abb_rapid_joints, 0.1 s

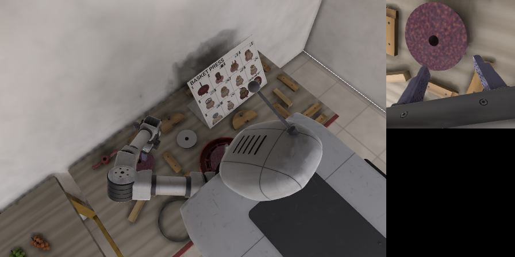R joints -58 107 120 116 100 68 -84, 675 129 838, 5 28 -96, 44 -87 -23, 72. Torso joints 684. Base. Camera 71 218 2147, 38 -22 -90, -62 -78 -8
MoveAbsJ [-58.1,106.7,120.1,115.6,99.8,67.9,-84.0], vmax, fine, tool0;
g_MoveTo 71.9;
Set_torso [684.1];
Set_base [0.0,0.0,0.0];

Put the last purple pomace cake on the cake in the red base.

MoveAbsJ [-65.6,105.2,118.9,115.9,102.2,57.3,-68.4], vmax, fine, tool0;
Set_base [-0.1,0.0,0.0];
